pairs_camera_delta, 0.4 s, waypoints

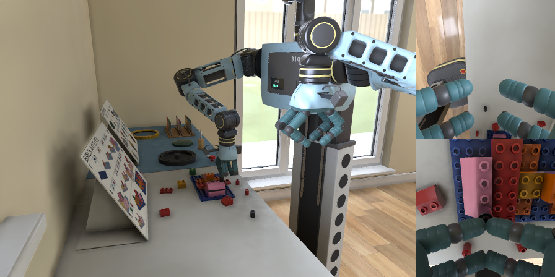R 68 145 1142, 1 95 33, -24 -31 92, 0, tips 19 -7 109, 19 8 109, -19 5 108, -19 -5 108. L 211 19 645, 1 96 26, -97 8 -24, 22, tips 19 19 109, 19 -19 109, -19 -19 109, -19 19 109. Base. Camera 511, -1 -96 -27

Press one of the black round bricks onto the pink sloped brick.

R: position x=+0 y=+8 z=+3 rotation rx=+0.1 ry=+0.1 rz=-0.3 thumb thumb_x=+0 thumb_y=+8 thumb_z=-6 index index_x=+0 index_y=-12 index_z=-9 middle middle_x=+0 middle_y=-9 middle_z=-7 ring ring_x=+0 ring_y=+9 ring_z=-7 | L: position x=-1 y=+0 z=+0 rotation rx=+0.0 ry=+0.0 rz=-0.1 grip=+1 thumb thumb_x=+0 thumb_y=+0 thumb_z=+0 index index_x=+0 index_y=+0 index_z=+0 middle middle_x=+0 middle_y=+0 middle_z=+0 ring ring_x=+0 ring_y=+0 ring_z=+0 | base forward=+0 left=+0 turn_left=+0.0
